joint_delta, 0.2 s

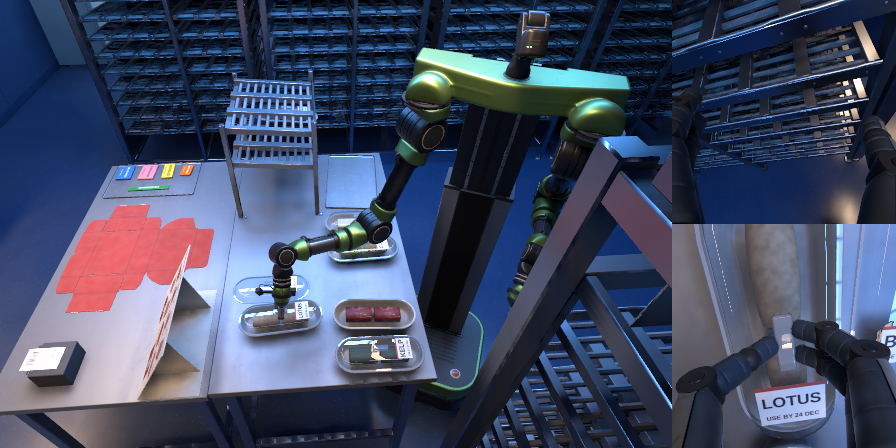R joints 42 16 84 31 -81 108, 504 -543 80, -1 -15 -99, -88 -47 8, 9, tips 0 -13 142, 12 14 145, -12 14 144. L joints -6 -43 141 11 -46 81, 380 249 204, 73 46 -51, 32 -88 -35, 126, tips 0 75 145, 12 -74 147, -12 -74 147. Torso joints 712. Base. Camera 1202 -68 1289, -67 -26 -69, -36 93 0

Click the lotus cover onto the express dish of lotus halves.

R501498511499492504491t500526486i500477489m500478490 L501499501501500499500i500500500 B500500500
